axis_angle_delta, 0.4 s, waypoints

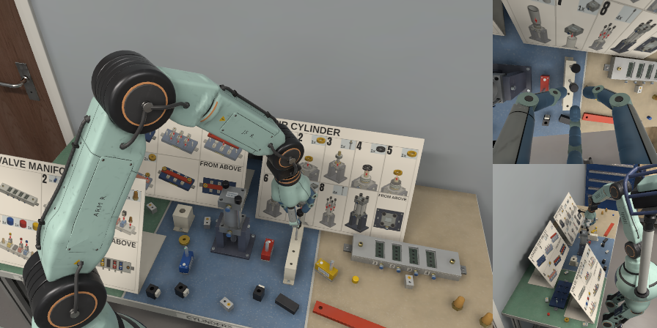R 374 -358 168, 19 -17 -97, -40 -91 8, 29, tips 0 -23 147, 20 12 147, -20 12 146. Base. Camera -355 -417 979, 72 18 -67, 25 -97 0

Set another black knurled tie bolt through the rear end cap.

position: 0.6 -0.7 -4.3; rotation: 0.65 0.75 0.14 15.4; gripper: 3.0; thumb: 0.0 0.0 0.0; index: 0.0 0.0 0.0; middle: 0.0 0.0 0.0
base: 0.0 0.0 0.0
